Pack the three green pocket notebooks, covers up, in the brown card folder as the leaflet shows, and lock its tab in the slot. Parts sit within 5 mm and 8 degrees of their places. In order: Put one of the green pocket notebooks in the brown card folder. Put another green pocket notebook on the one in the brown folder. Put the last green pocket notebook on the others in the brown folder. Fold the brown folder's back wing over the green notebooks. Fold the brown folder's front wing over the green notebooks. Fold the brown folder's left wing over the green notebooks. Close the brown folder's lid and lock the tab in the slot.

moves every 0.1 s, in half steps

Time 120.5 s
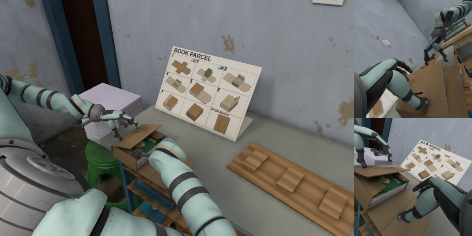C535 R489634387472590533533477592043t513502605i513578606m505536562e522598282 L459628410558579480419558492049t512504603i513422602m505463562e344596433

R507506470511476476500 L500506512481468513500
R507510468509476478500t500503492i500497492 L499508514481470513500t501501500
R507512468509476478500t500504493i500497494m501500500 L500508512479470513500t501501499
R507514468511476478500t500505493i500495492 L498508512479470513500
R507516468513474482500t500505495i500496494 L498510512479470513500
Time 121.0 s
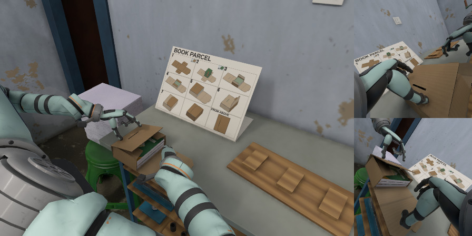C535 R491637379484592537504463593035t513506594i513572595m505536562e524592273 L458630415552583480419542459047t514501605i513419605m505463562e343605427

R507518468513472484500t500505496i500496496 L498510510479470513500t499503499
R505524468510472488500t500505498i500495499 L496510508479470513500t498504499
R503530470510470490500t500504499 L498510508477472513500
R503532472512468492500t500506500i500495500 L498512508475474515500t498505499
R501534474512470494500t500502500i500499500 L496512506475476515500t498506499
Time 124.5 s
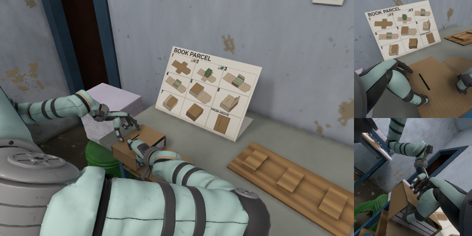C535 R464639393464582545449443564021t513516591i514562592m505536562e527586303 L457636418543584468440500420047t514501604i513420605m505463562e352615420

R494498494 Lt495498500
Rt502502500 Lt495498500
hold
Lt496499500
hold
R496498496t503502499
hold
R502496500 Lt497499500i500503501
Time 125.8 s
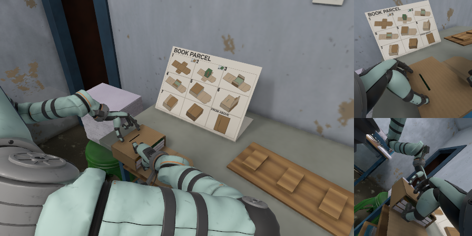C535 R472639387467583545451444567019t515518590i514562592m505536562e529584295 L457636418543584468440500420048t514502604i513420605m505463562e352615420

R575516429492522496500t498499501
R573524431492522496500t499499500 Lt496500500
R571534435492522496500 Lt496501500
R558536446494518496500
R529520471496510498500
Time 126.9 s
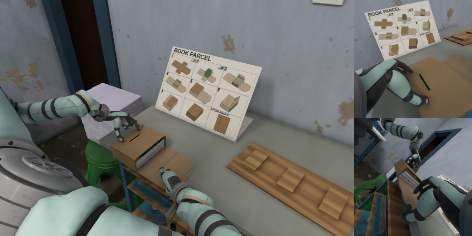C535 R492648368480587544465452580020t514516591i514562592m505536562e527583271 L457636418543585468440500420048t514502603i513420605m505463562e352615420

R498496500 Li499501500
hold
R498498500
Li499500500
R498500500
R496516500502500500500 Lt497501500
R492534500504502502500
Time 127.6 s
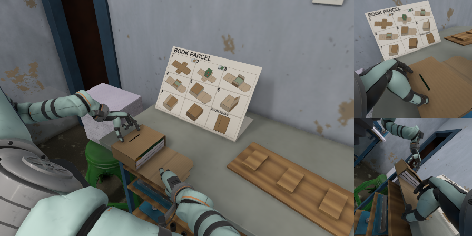C535 R492650368480587545465451580020t514516591i514562592m505536562e527585271 L457636418543584468440500420047t514501604i513420605m505463562e352615420

R492528510 Lt497500500i499500499
R491512520
R489500528
R487496532 Li499500500
R493480522
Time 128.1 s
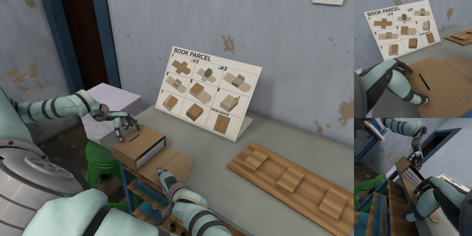C535 R490654373480586546466450580020t514516591i514562592m505536562e525591276 L457636418543584468440500420047t514501604i513419604m505463562e352615421

R502462508498500498500 Lt497499500
R522470511492500496500
R539490522486498493500
R553502534480500493500
R556504540478500491500 Lt497499500
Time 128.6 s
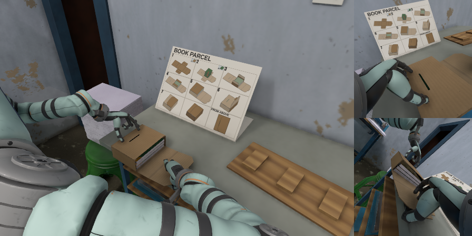C535 R495649378483590539464457583021t514516591i514562592m505536562e531579286 L457636418543585468440500420047t514501604i513419604m505463562e352615421

R547504536474500489500
R535504529470500487500
R519504517471500485500 Lt497498500
R506504506469500485500
R498502502467500485500
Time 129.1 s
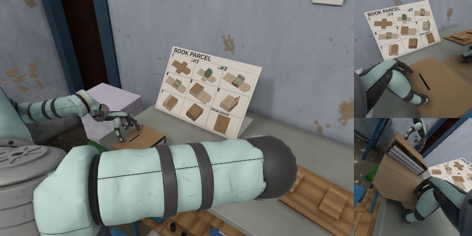C535 R505652385494599513461486591021t514515591i514562591m505536562e532559310 L457636418543585468440500420047t514501604i513419604m505463562e352615420

R496504502467500485500t499501499 Lt497497501
R496502504470500487500
R494498504476500489500t499503498i499500503
R490498506484500491500t500503498
R486498505490500496500i499501502
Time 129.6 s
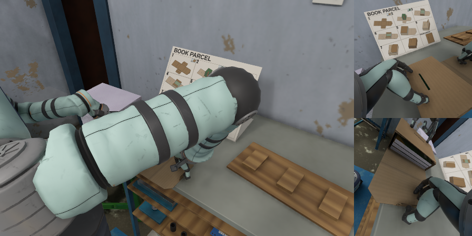C535 R505652386504599491461510591021t512515591i514561591m505536562e522544331 L457636418543584468440499420047t514501605i513419604m505463562e352615421

R482500505500500502500t501503498
R482502507508498504500i499502501
R486504503516498507500t502502499
R490506500522500511500 Li498501501
R494506498520500511500 Lt496498500
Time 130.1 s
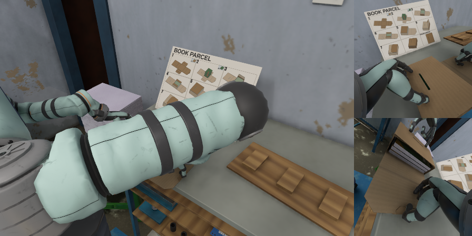C535 R502652388500600500460500592018t514518589i514562592m505536562e527551324 L457636418543584467440499420047t514500605i513419605m505463562e352615421

R496504498516500509500t501500501
R496502500510500504500
R496500500t501499502
R496488492t500498502i500500499 Lt497499499i499501499
R495470480504500502500
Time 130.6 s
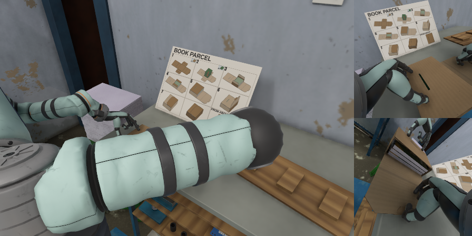C535 R502651387497600507461493592019t514518590i513563592m505536562e530555317 L457636418543584468440500420047t514501604i512419605m505463562e352615420

R488468461516500509500
R478480443528498513500
R476490437533498515500
R476496439533500515500 Lt496497500
R470504447533500517500
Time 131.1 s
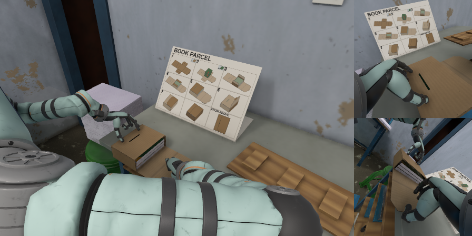C535 R496646374487595529462468587020t514517591i514563592m505536562e533570286 L457636417543584468440500420047t514501604i512419604m505463562e352615420

R468512455533500515500
R479510471526500509500
R494504488 Lt497497501
Lt497497501
Lt497496501
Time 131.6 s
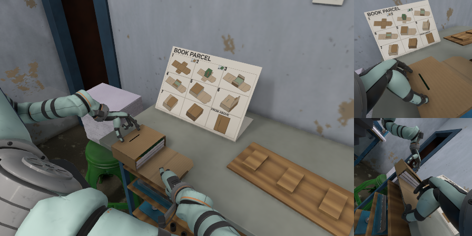C535 R492648368481587545465452580020t514517591i514563592m505536562e527584271 L457636417543584468440500420047t514501604i512419604m505463562e352615421

R498500500
R496516500502500502500 Lt497496500
R494534504 Li499502501
R492530512502500502500
R491512520
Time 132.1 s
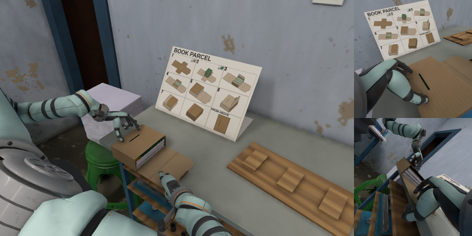C535 R491653369479587546465450579020t514517591i514563592m505536562e525589272 L457636417543585468440500420047t514500604i512419605m505463562e352615421

R489500528 Li500502500
R487494532 Lt498495500
R491478522500498498500
R498460508500494498500t499498500i500501500
R494438508504488502500i500502500 Lt497494501
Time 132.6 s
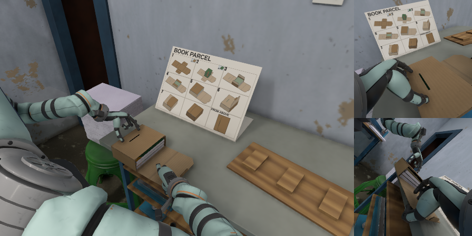C535 R489651375480587546464450579020t514517591i514563592m505536562e527588278 L457636418543584468440500420047t514501604i513419605m505463562e352615420

R485418515506484504500i500501500
R475412521508482504500t500497499i500502500
R465414527510480506500 Lt497494501
R457422532510480506500
R449432536510480506500 Li499503501
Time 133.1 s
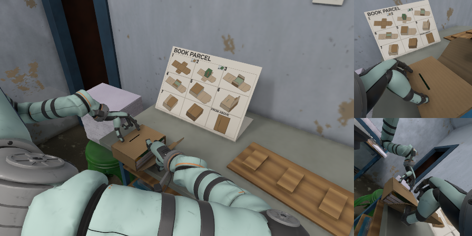C535 R481628382468582548453443567026t514512590i513565592m505536562e532573286 L457636418543584468440499420047t514500604i513419604m505463562e352615421

R440444542508480506500
R434460547504482504500
R432476553502482502500
R434490559502480502500t501500500 Li499503500
R451504566500482500500t501501500
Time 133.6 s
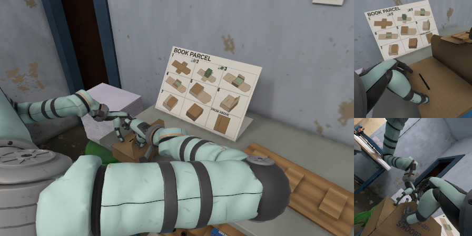C535 R465619394457579544445438557026t514512590i513565592m505536562e531570308 L457636418543585468440500420046t514500605i513419605m505463562e352615420

R471512575500484500500 Lt497494500
R497518580500486500500
R521520581500490498500e463502573
R535518577500492498500 Li498503500
R541518572500494498500
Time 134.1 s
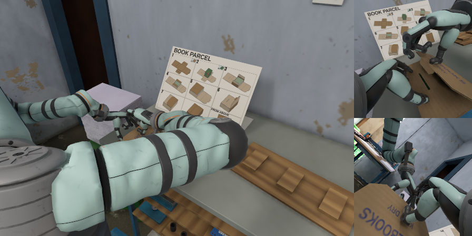C535 R464624417451579537437439548025t515513590i513565592m505536562e521570331 L457636418543584468440500420047t514500604i513419605m505463562e352615420

R538522556498498496500t499500500
R527526535496500492500
R519524515496502494500
R516516499t499500500
R510508494
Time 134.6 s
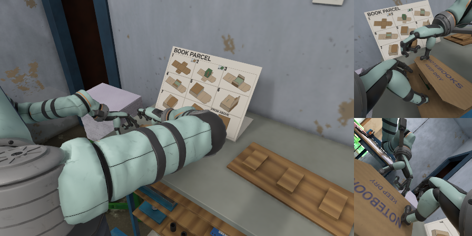C535 R471630426453582534434442549025t514514590i513565592m505536562e515572339 L457636418543584468440500420047t515500604i513419604m505463562e352615420

R504502496 Lt497493500
hold
Rt500499500 Li498504501
hold
R502500498t501499500
R504502496
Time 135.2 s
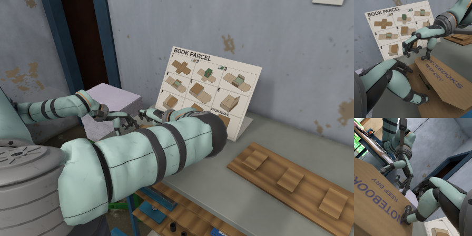C535 R471630425454582534434443549025t514514590i513565592m505536562e515572339 L457636418543584468440500420046t515499604i513419605m505463562e352615420

Rt502499500 Lt497493500
R502500496 Lt497493501
R502500496t502498501
Li498504500
Rt502498501
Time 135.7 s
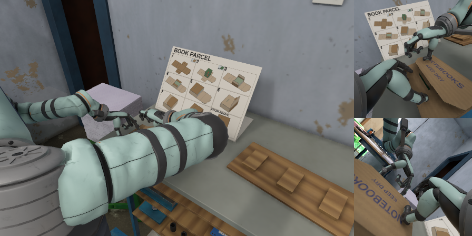C535 R472631425454582534434443549025t515513590i513565592m505536562e515572338 L457636418543584468440500420045t515498604i513419605m505463562e352615420

Rt502499500
Rt501499500
Lt497494500
hold
R500500500 Lt497495500
R500502500t500500499
R500504498t499500499
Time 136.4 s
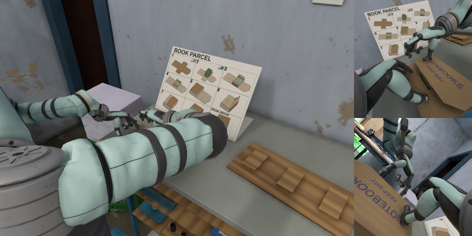C535 R472631425454582534434443549026t516512591i513565592m505536562e515573338 L457636418543584468440500420045t515498604i513419605m505463562e352615421

R498506500
R496504502
R496504502t501499500
R498504500
R500504500
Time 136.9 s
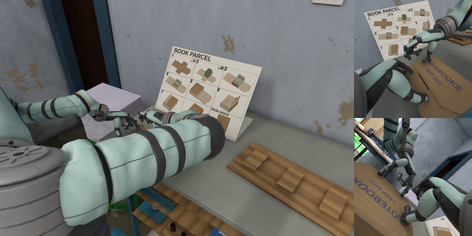C535 R472633425454582534434443549025t515513590i513565592m505536562e514574339 L457636418543584468440500420045t515498604i513419605m505463562e352615420

R500506500 Lt497496500
Rt502499500
Li499504500
hold
hold
R506482490t502498500i500501500 L490480508500500502500t497497501i499503501
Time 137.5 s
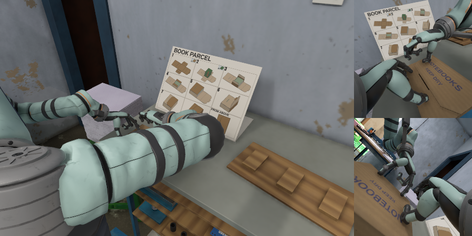C535 R472633425454582534434443549025t516513590i513565592m505536562e514573339 L457636418543584468440500420045t515498604i513419604m505463562e352615421

R517460479t499495501i499504500 L475454519500500504500t497499502i499501502
R523446463t497493503i499506503 L463438535502504510500t499506501i500495501
R526446449t496497501i500503500 L450438548501506516500t500508500i501496500
R528448445t497495505i500506505 L444438556499506518500t501512498i501492498
R530450445t498497504i500503503 L448442554499506516500
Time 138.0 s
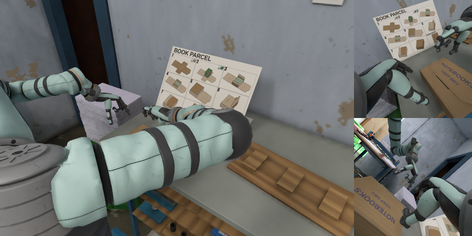C535 R477622417454582534434443549033t514508592i513570593m505536562e524563328 L448623427534588467438495422050t512502605i512417606m505463562e344598432

R530450445t499493508i500509509 L469462533500504510500
R530452445t500496506i500505507 L490484510t500503499
R532452443t500495506i500506507
R528454447t501491505i500508503
R515470467t502489503i500509501
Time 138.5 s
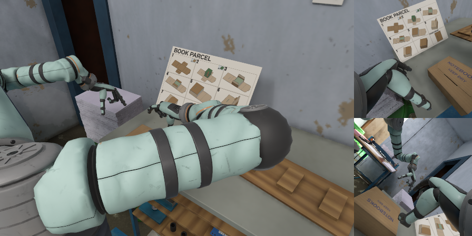C535 R486608401454582535435442549048t513499603i512582604m505536562e531552313 L442617433528590466437491423060t513510603i512411604m505463562e341590435

Rt500491501 L498498498
hold
R500498500
Rt499499500
hold
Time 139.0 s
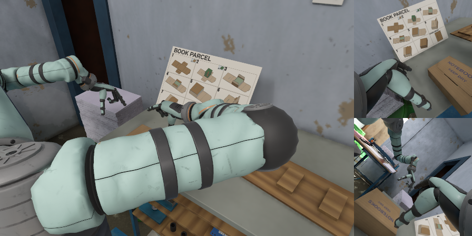C535 R487608400454582534434442549060t513490603i512589604m505536562e531551312 L442618434528590466437491423061t513510603i512411604m505463562e341590435

R500496494
hold
R500498496 L498498498
hold
hold
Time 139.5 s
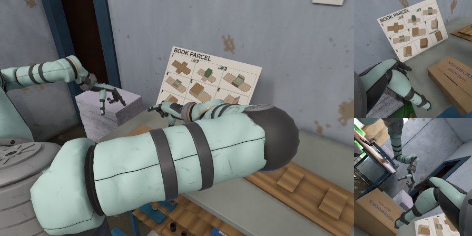C535 R487607400454582534434442549061t513489603i512589604m505536562e531551312 L442618434528590466437491423061t513510603i512411604m505463562e341590435

hold
hold
hold
hold
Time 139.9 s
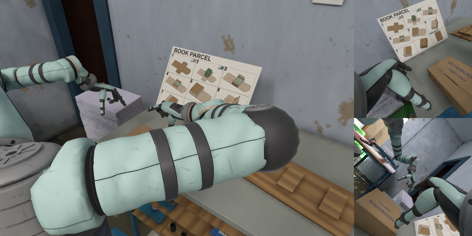C535 R487607400454582534434442549061t513489603i512589604m505536562e531551312 L442618434528590466437491423061t513510603i512411604m505463562e341590435

hold
hold
hold
hold
hold
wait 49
done
